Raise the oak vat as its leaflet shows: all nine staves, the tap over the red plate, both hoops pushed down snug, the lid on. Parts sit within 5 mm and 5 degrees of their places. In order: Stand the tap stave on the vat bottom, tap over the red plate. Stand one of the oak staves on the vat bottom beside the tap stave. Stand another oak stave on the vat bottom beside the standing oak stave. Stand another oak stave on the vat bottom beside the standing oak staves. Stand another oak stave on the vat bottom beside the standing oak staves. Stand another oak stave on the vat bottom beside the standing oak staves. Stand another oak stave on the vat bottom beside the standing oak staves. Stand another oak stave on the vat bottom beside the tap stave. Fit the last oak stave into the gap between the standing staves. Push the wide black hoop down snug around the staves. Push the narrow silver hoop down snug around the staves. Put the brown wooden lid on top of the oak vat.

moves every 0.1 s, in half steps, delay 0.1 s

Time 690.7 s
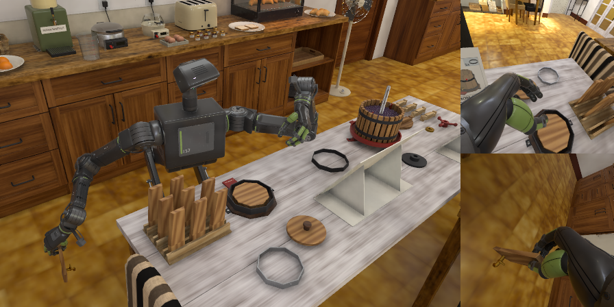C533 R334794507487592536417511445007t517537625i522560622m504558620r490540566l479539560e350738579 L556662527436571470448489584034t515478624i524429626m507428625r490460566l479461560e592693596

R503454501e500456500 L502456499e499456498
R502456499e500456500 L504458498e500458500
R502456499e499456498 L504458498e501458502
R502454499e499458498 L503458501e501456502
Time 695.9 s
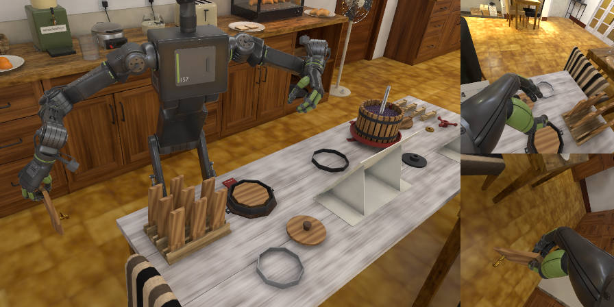C533 R360687471488590541440526425007t517537625i522560622m504558619r490540566l479539560e350644543 L560630521436571470448489585034t515478624i524429626m507428625r490460566l479461560e592633620

R595440468499492498500e535486431 L506592495
R602442473499494498500e536478431 L505590496
R603444484499494498500e537476437 L505578496
R603450495499492498500e534468445 L500564496
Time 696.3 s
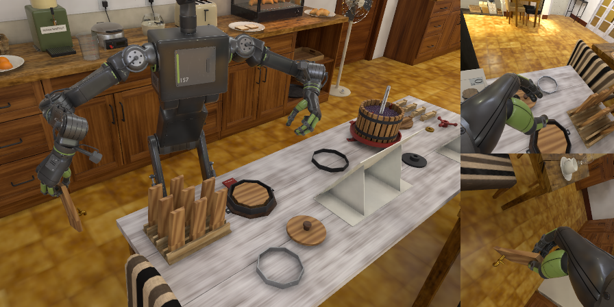C533 R381675464486590541444527421007t517537625i522560622m504558619r490540566l479539560e358641528 L561650520436571470448488585034t515478624i524429626m507428625r490460566l479461560e590639626

R601462509499488498500e526454451 L499546498
R600470521499488498500e520448458 L500530500
R600478536501488497500e523444459 L501514502
R602482546501486497500e526450462 L501502502500500500500
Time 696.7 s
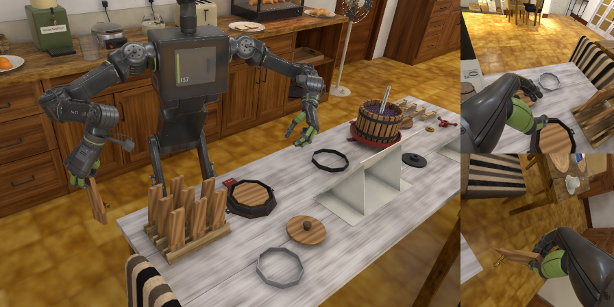C533 R402668467483590539451527417007t517537625i522560622m504558619r490540566l479539560e363632518 L561659519436571470448489585034t515478624i524429626m507428625r490460566l479461560e588643628

R602490555500484500500e534462463
R600496560500484500500e542468461
R594498561502482499500e547474463
R589498560501480497500e548476465
